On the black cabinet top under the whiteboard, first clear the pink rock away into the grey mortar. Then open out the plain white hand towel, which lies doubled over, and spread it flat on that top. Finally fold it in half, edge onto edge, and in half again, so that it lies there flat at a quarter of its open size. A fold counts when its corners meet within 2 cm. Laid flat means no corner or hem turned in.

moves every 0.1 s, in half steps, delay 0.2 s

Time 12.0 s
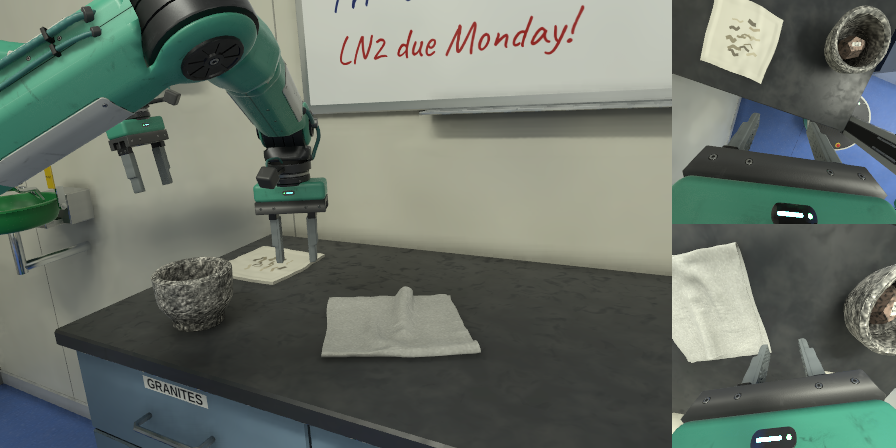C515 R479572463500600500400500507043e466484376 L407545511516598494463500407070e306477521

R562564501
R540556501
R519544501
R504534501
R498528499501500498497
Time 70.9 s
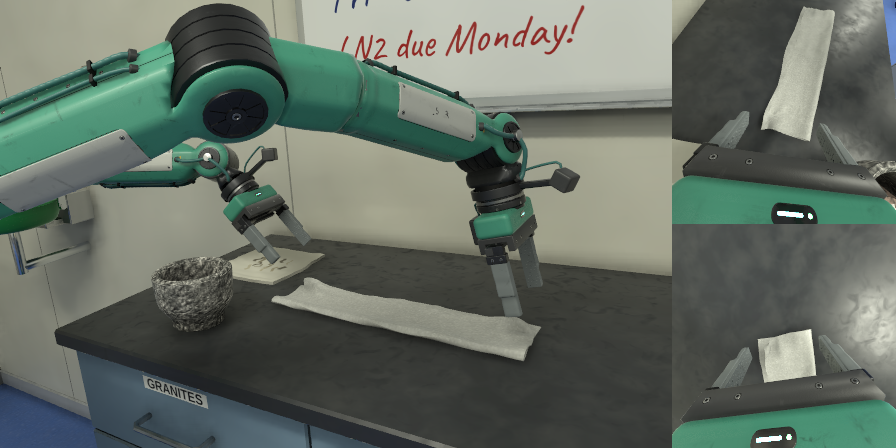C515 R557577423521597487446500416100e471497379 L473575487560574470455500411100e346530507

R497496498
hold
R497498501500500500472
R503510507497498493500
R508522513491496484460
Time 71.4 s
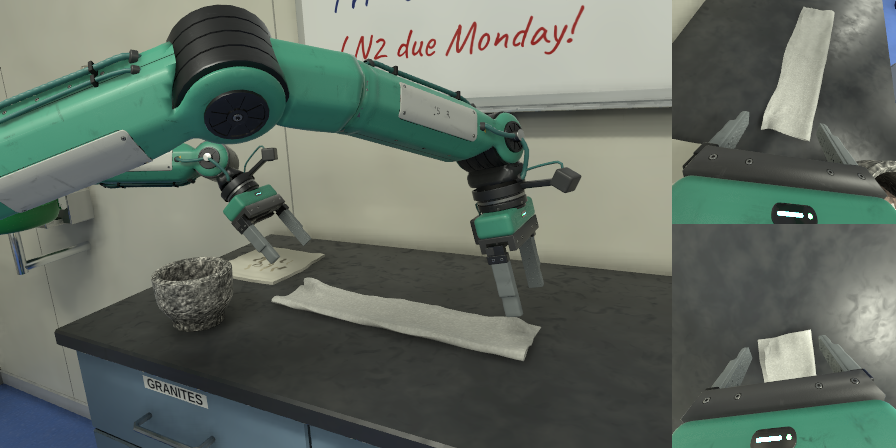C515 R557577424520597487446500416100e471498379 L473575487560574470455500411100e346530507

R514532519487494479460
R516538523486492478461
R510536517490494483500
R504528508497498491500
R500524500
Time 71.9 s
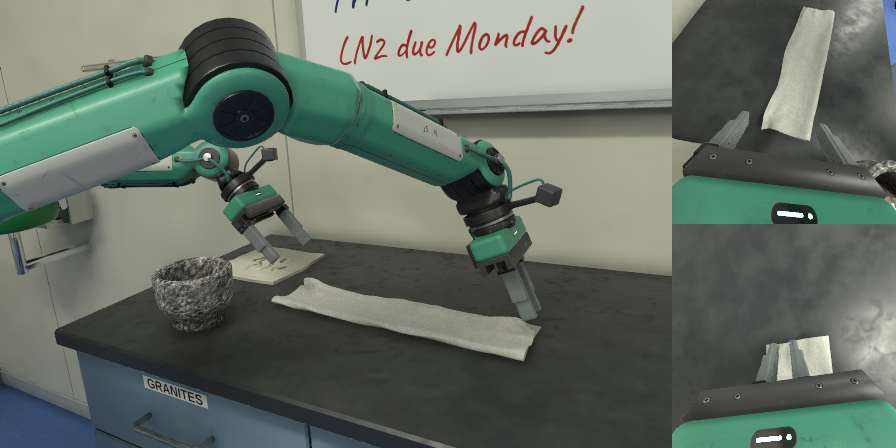C515 R561586429536591479450500413018e471499387 L473575487560574470455500411100e346530507

R497522498498500499500
R496512499
hold
hold
hold
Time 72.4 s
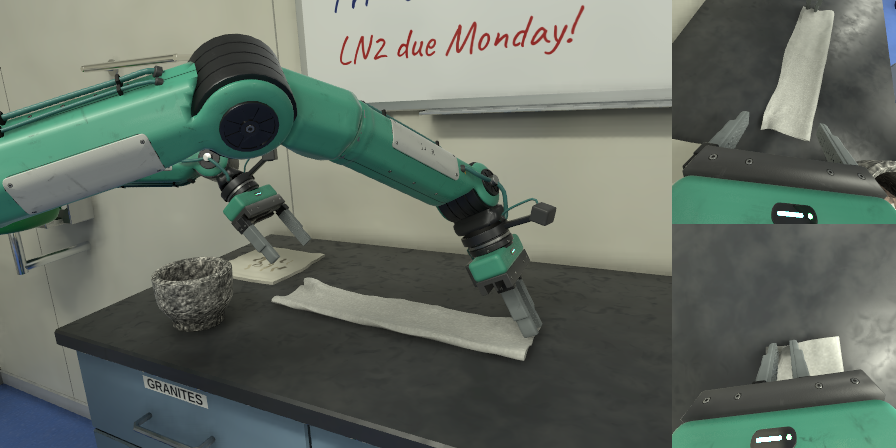C515 R562592429538590478451500413018e472503391 L473575487560574470455500411100e346530507

R498498499501504498504
R500498500501510498510e501512527
R500502500498514499500e492508550
R500500500498514499504e488504564
R500498500e490504554
R500498500500504500500e491506538
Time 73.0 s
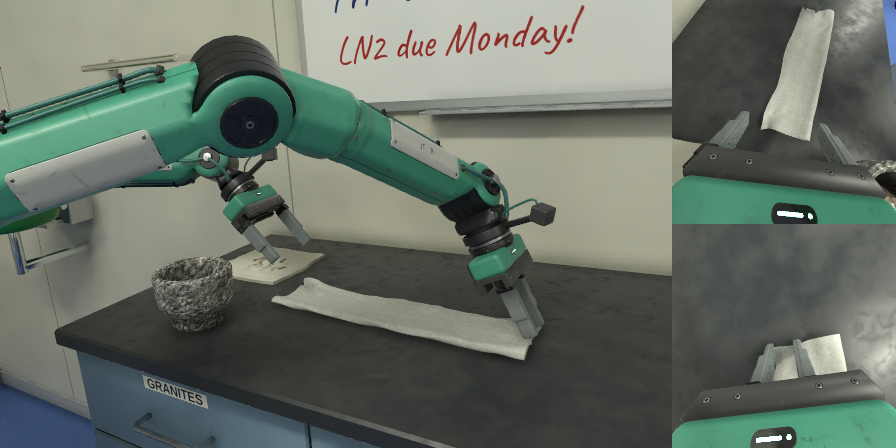C515 R562592429537590476445500416027e471502396 L473575487560574470455500411100e346530507

R498496499501504498500e498508525
R497494498e499506512
R497476498500502500500e501502498
R494456494501504503540e504496483
R485446483508500510540
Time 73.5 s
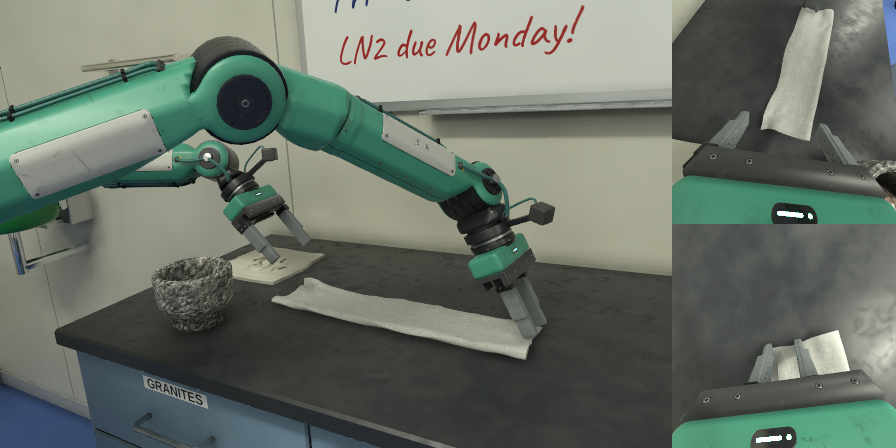C515 R563592430537589474441500419031e469501403 L473575487560574470455500411100e346530507

R477446473515492520540
R479456471515490520540
R483468479512494515523
R490484490506498509500
hold
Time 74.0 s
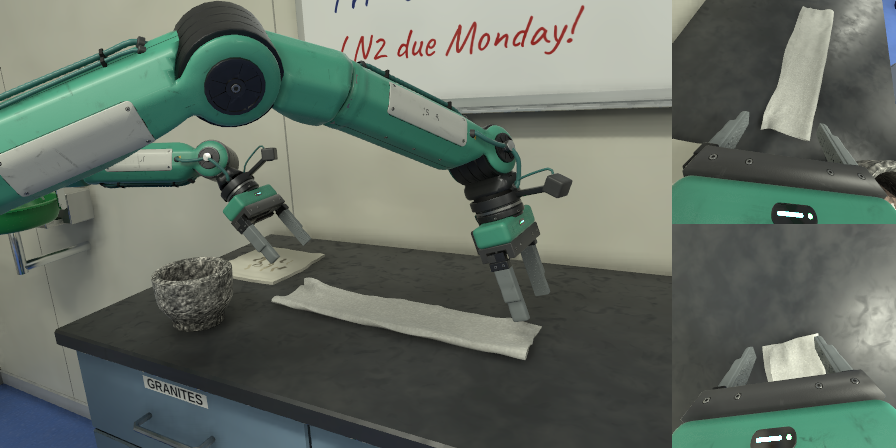C515 R560580424527595482444500417098e470494390 L473574487560574470455500411100e346530507

hold
R496496499
hold
hold
R497496498
hold
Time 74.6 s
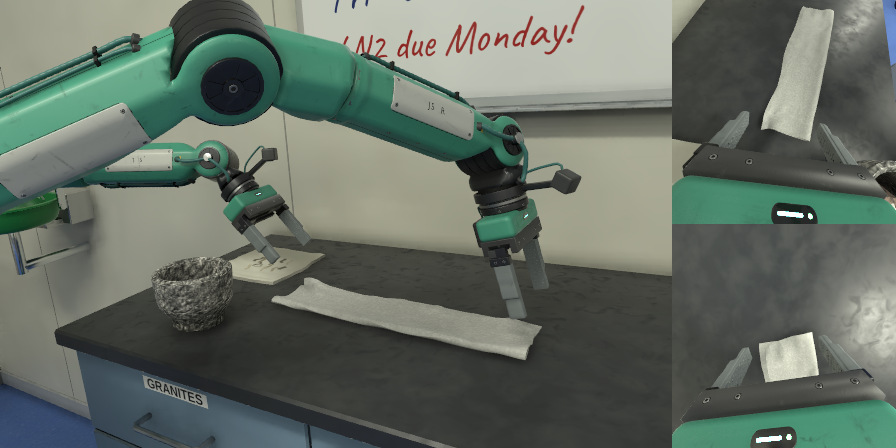C515 R559578424523596485444500417100e470494387 L473575487560574470455500411100e346530507

Re500514510 L498496499e508502491
Re499518509 Le508504491
R496494499e498520506 L496496499e506510492
Re499522504 L496494499e504514493
Re499528504 L496494499500500500500e506518492
Re498530506 Le506520492
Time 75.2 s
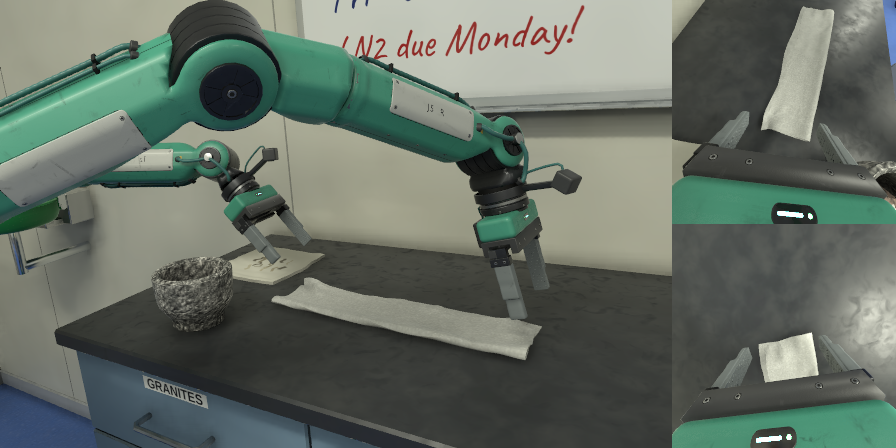C515 R559578423523596485444500417100e469495387 L473575487560574470455500411100e346530507

Re498532506 Le506522492
R497494501e498534506 Le507522490
Re498536506 Le507522490
Re498536506 Le507524490
Re497536508 Le507524490
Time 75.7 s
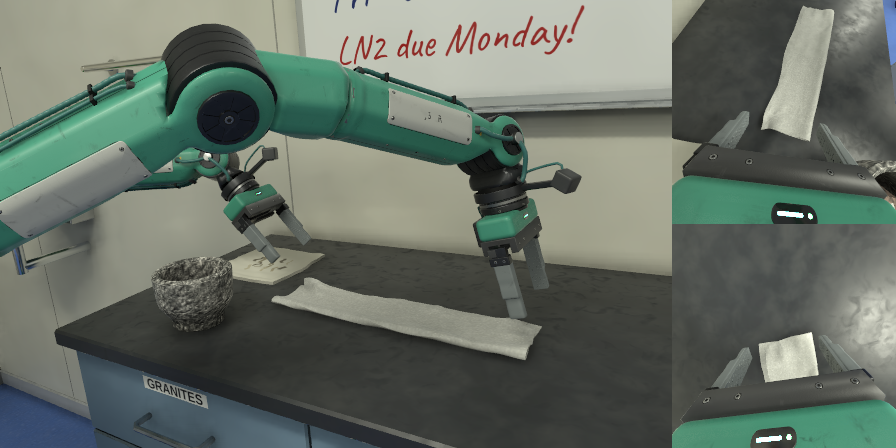C515 R559578423523596485445500417100e468501386 L473574487560574470455500411100e346535507

Re499536509 L497498498e508524488
R497498498e499536509 Le508524488
Re499536509 Le508522488
Re500534510 L497498501e508520488
R497496501e500530510 Le508518488
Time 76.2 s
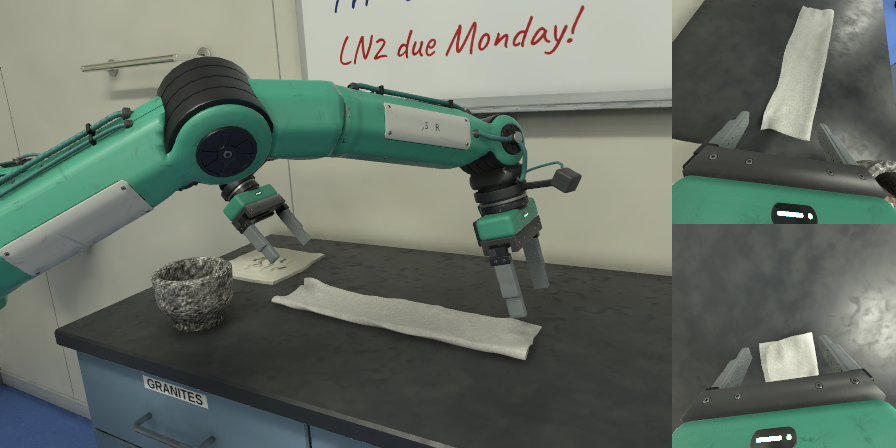C515 R559578423523596485445500417100e466509386 L473574487560574470455500411100e347540506

R497498501e502526511 L496498499e507516490
Re500524510 Le507514490
hold
hold
hold
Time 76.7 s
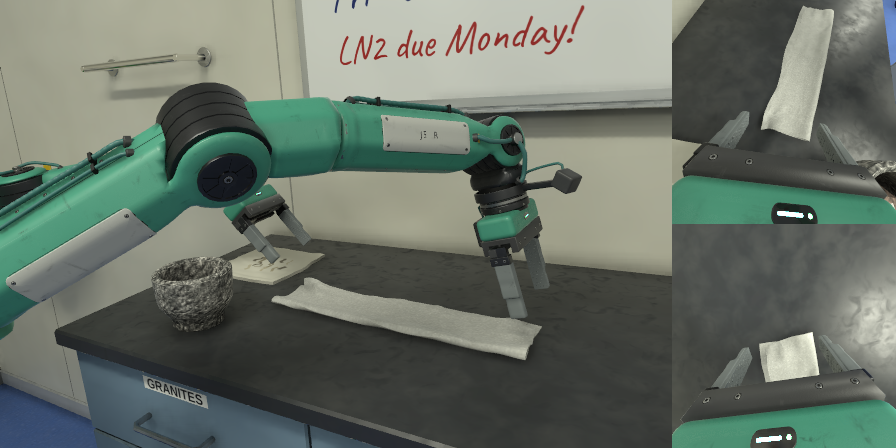C515 R559578423523596485445500417100e465514386 L473574487560574470455500411100e347544504

hold
hold
hold
hold
R497506498502500504485 L489476505502500504500
R495516497507500512460e517540504 L482452512503500507500
